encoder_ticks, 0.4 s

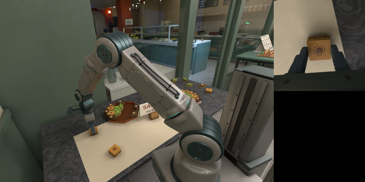R joints 44 42 -9 96 9 43 -61, 404 -423 897, 0 0 -100, 5 -100 0, 44. Torso joints 544. Base. Camera 330 231 1415, -27 -86 -44, -94 33 -6
2552,2526,1943,3139,2152,2536,1355,44,544,0,0,2048

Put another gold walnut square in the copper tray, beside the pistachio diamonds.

2568,2500,1931,3119,2152,2583,1361,40,544,0,0,2048
